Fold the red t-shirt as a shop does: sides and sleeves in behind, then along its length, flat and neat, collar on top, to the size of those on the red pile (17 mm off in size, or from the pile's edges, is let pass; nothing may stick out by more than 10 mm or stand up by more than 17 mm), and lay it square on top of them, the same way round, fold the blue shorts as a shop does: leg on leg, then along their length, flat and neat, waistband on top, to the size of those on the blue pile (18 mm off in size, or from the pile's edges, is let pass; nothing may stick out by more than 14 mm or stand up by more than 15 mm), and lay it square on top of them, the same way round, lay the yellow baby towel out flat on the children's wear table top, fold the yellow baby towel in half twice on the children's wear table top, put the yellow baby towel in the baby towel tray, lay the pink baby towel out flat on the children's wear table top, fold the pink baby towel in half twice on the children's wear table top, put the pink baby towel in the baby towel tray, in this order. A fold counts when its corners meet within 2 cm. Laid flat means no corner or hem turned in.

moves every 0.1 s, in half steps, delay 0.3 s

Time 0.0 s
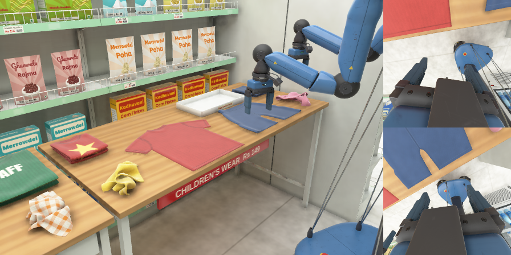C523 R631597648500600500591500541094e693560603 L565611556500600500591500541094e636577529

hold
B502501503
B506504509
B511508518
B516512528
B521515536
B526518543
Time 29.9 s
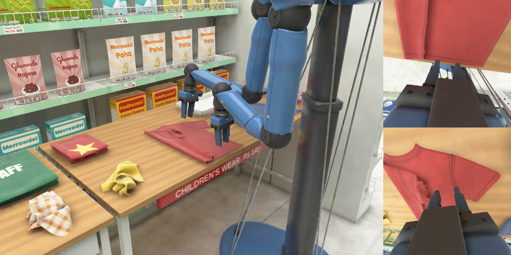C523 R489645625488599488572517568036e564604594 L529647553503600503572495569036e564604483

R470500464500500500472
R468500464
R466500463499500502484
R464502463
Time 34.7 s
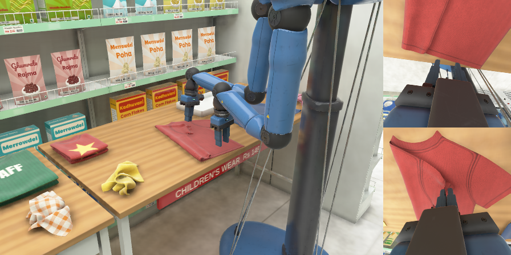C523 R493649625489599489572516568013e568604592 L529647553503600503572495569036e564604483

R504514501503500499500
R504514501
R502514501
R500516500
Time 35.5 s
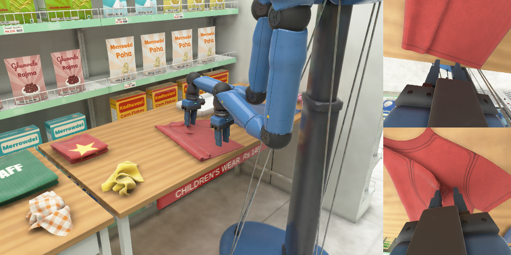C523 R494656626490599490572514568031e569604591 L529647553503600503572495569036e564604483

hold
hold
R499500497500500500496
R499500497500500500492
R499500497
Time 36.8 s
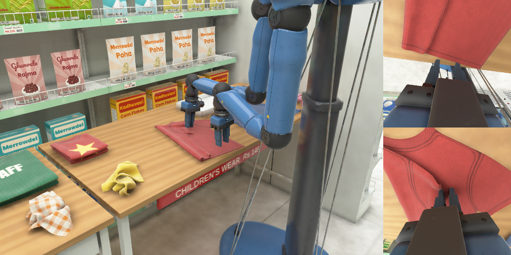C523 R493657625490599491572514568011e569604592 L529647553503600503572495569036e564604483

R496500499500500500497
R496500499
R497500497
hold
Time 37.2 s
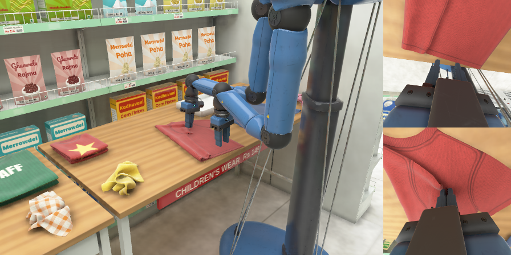C523 R493657624490599491572514568002e568604592 L529647553503600503572495569036e564604483

R497500497
hold
hold
hold
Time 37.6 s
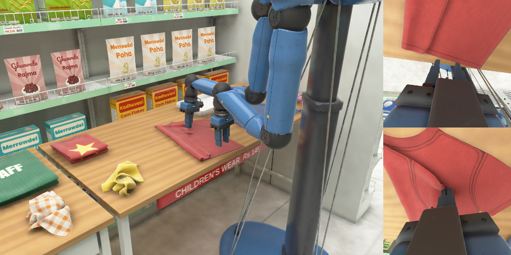C523 R492658624490599491572514568002e568604592 L529647553503600503572495569036e564604483

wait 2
R500488500497502503500
R499478502495504509500
R497474501494504511500
R496470499492504510500
R496466499492504512500
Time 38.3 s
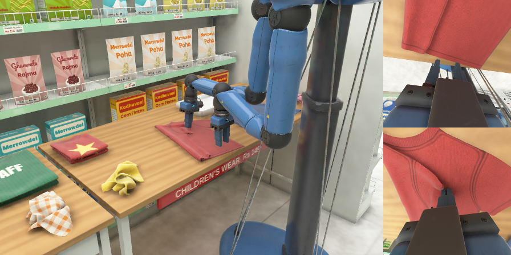C523 R492656624488599489572516567002e569604591 L528647553503600503572495569036e564604483

R494464500491504514500
R488460498491506514500
R484456497494506513500
R480450491494506511500
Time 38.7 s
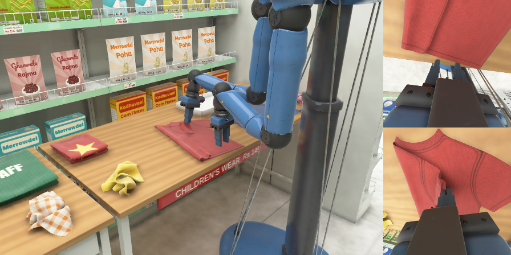C523 R491649623478596484572527564002e571604591 L529647553503600503572495569036e564604483

R473446487497506508500
R466446482498506506500
R461450478498506506500
R457456477501506504500
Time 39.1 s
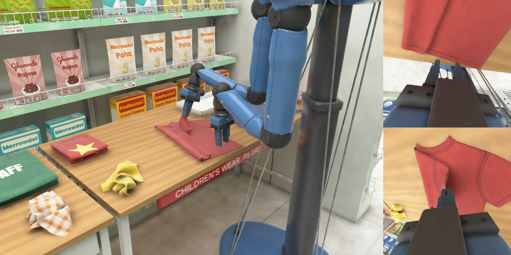C523 R486637622468593481573536559002e569604592 L529647553503600503572495569036e564604483

R455464476504506501500
R454468474507506498500
R455472472510508495500
R453476471510508495500
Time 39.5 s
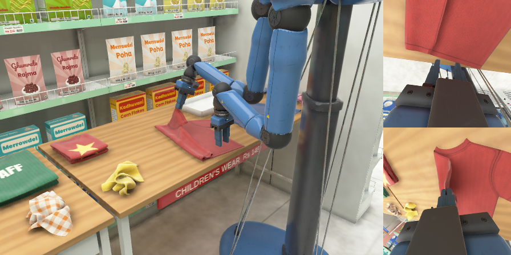C523 R478628617465592483574538556002e563604594 L529647553503600503572495569036e564604483

R453482471510506495500
R455490472511504493500
R456496473511504493500
R460498474509502492500
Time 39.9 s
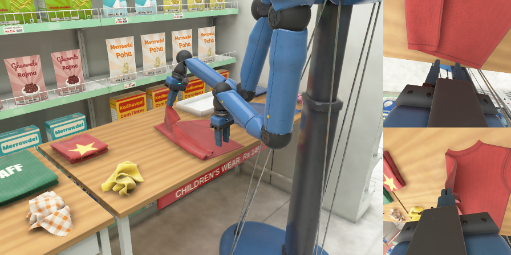C523 R467622611468594492578531554002e553602595 L529647553503600503572495569036e564604483

R464498475509500492500
R467500478508500494500
R471504480506500494500
R475506481506500494500
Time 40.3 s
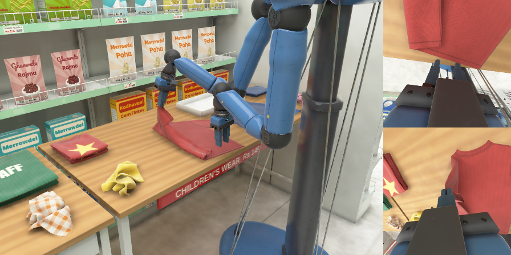C523 R458621605474597500581522554002e543599594 L529647553503600503572495569036e564604483

R478504484506500496500
R489502490
hold
hold
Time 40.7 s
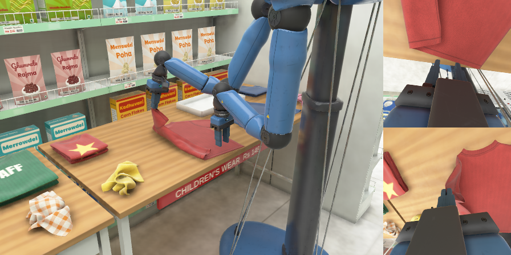C523 R451622601479598506582515555002e536597592 L528647553503600503572495569036e564604483

hold
hold
hold
hold
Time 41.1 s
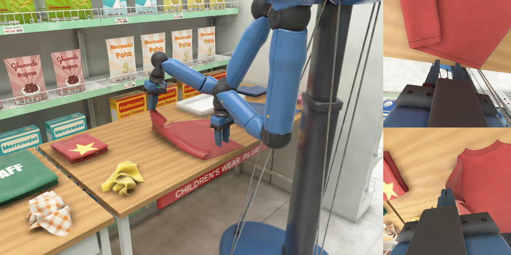C523 R450623600479598506582514555002e536597592 L529647553503600503572495569036e564604483

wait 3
L489500502499498502500
L477500507497494503500
L470500509494492504500
L468500508494490504500
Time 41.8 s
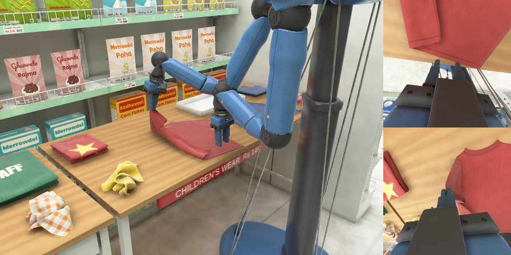C523 R451623600479598506582514555002e536597592 L528647554502600503572496569036e564604483

L466502507494488506500
L465502509492488506494
L468502508492488506500
L470502507493488508500
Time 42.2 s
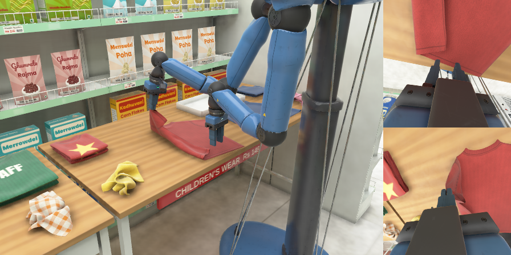C523 R450623600479598506582514555002e536597592 L519647556498600498566503575036e561604489

L475504506491488508504
L482506504491486508500
L489508502494488506500
L496510501494490506500
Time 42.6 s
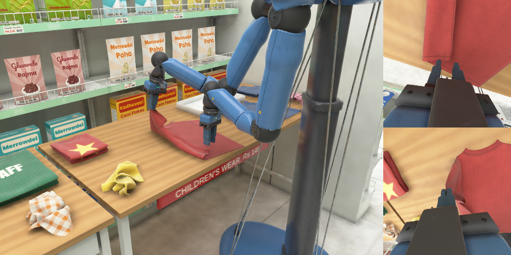C523 R450623600479598506582514555002e536597592 L514648557494600492559510580030e557603494

L497518501
L500526500
L500530500500498500500
L500528500
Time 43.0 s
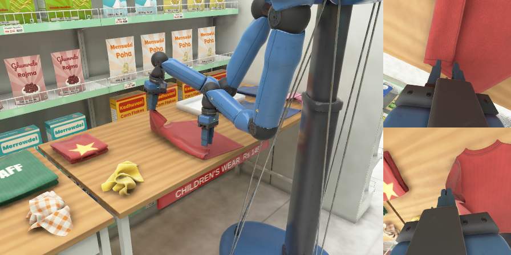C523 R450623600479598506582514555002e536597592 L512651557491599487552516584030e557603496

L500516500500500500500
hold
hold
L501500498500500500496
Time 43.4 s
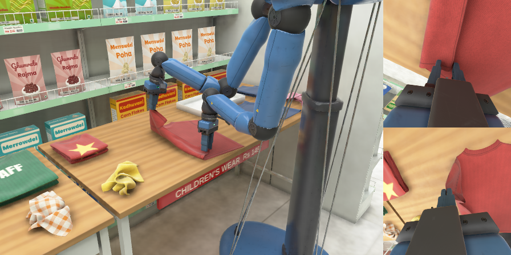C523 R450623600479598506582514555002e536597592 L512657557491599486551516584030e557603496

L501500498500500500493
L499498497
L499498497500500500489
L499500497
L499500497500500500496
L499500496
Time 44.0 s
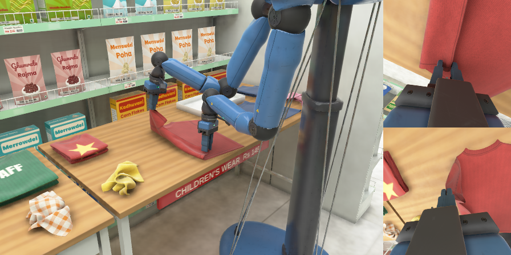C523 R450623600479598506582514555002e536597592 L512656557491599486552516584019e557603496

L499500496500500500495
L499500497
L499498497500500500497
L499498497
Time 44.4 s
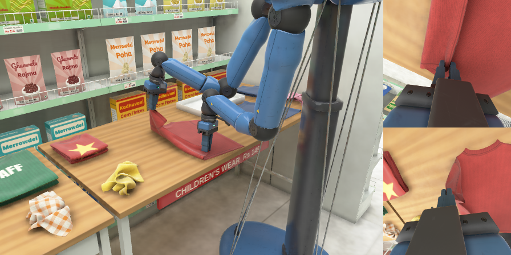C523 R450623600479598506582514555002e536597592 L511657556491599486552516584010e557603495

L499500497
L499500497
L499500497
L499500497
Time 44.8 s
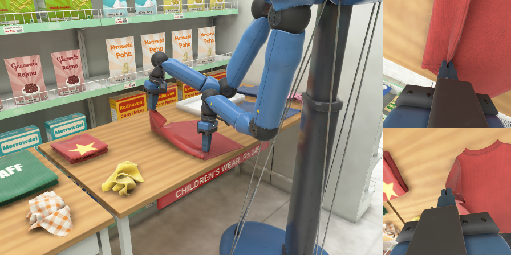C523 R450623600479598506582514555002e536597592 L511656556491599487552516584004e557603495

L499500497
hold
hold
hold
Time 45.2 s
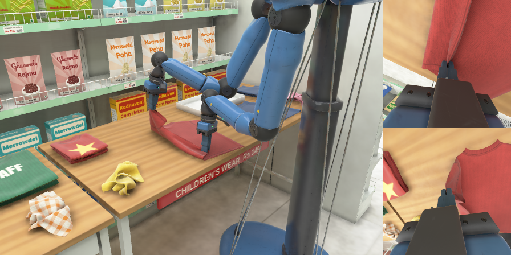C523 R450623600479598506582514555002e536597592 L511657555491599487552516584004e557603495

L499492496502504501500
R500500500 L497486491503508499500
L494482485503510499500
R500500500 L492480485504512499500
L493480483504514499500
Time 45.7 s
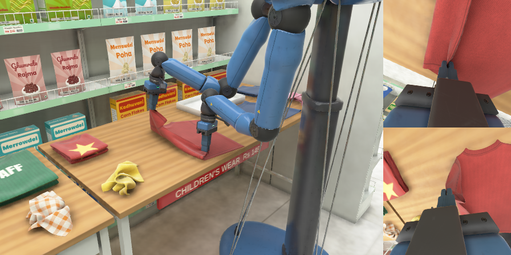C523 R450623600479598506582514555002e536597592 L510655554491599488554515583004e558603494

R500500500 L492480480504516499500
R500502500 L491480478505516497500
L489482475506516496500
L486482472504516495500
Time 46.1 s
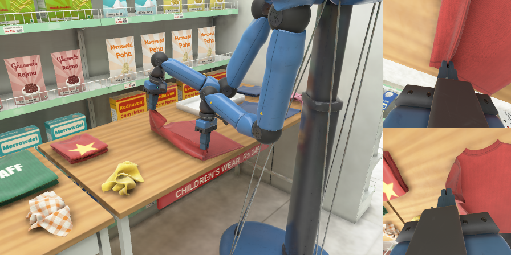C523 R450623600479598506582514555002e536597592 L508650550491599492563512577004e559604490

L484484471504516493500
L482486471504516493500
R500502500 L482490471503514492500
L479494474503512492500
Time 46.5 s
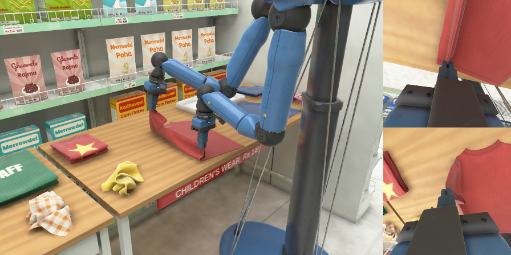C523 R450623600479598506582514555002e536597592 L505647544494600498573506569005e561604487

L478498478504512493500
L479500480504510493500
L480502483504508493500
L484502486504506495500
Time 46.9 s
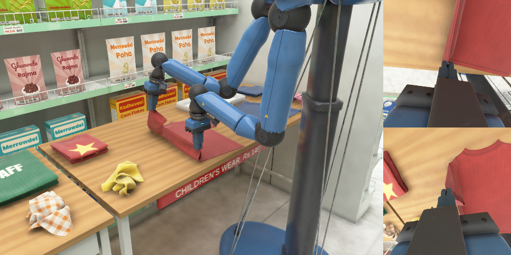C523 R450623600479598506582514555002e536597592 L501645538500600501580499561005e560604487

R502500501 L486502491501506496500
R511500506499500502500 L493502496500504500500
R519500513496500505500 L502500501499500504500
R524498517494500506500 L509496505496500507500
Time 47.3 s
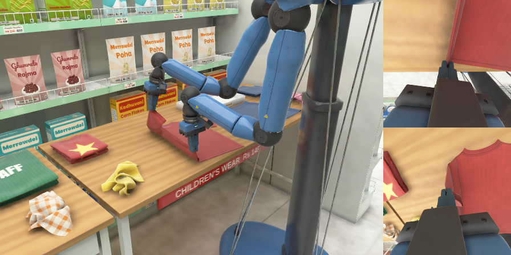C523 R450624600479598506582514556002e536597592 L497646535505600504583494556004e558604487

R528498518492500506500 L511496506494500506500
R529500520491500508500 L511496506496500507500
R531502521490500509500 L510496508495500509500
R535500522490500509500 L512498508495500509500
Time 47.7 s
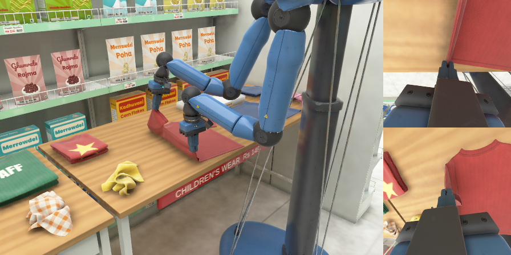C523 R455623603475597502581520555002e542599593 L498645536501600501583498556004e559604487

R537500523490500509500 L513500506495500509500
R538504525488498511500 L514500509493500508500
R540510526488498511500 L513500511493500508500
R540516526488498511500 L513500511495500509500
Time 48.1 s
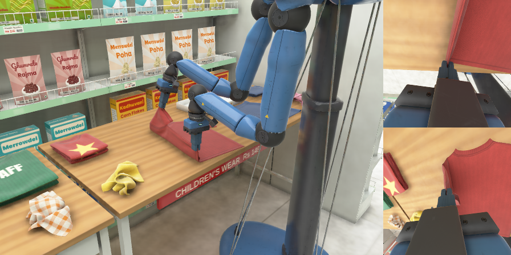C523 R463624608468594495579530553002e552602594 L501645538494600497583506556004e561604486

R540524526487498513500 L516502510495500509500
R538528525487498513500 L518506510495500509500
R536532525488498511500 L520508511496500507500
R534534524488498511500 L518510510496500507500
